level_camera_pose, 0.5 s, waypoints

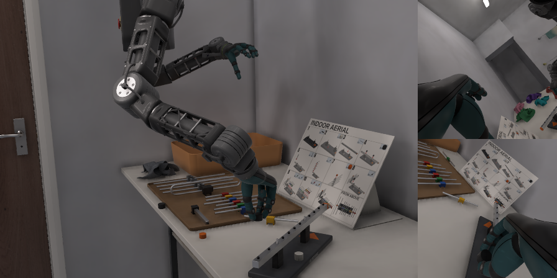R 104 442 1228, -1 100 1, 71 0 70, 16, tips 15 30 124, 24 61 126, 6 62 125, -10 42 56. L 130 120 1973, 34 71 -61, -34 70 62, 96, tips 15 12 123, 21 -106 124, 4 -106 125, -13 -107 122. Base. Camera 579, -1 20 98, 100 4 0
R526611557499600501571500570016t500500500i500500500m500500500r500500500 L532530743534571439466570562096t500500500i500500500m500500500r500500500 B500500500

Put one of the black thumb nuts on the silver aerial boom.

R537616542500600500589500546002t502519494i498490496m500493497r500501500 L533530743534571439465570562096
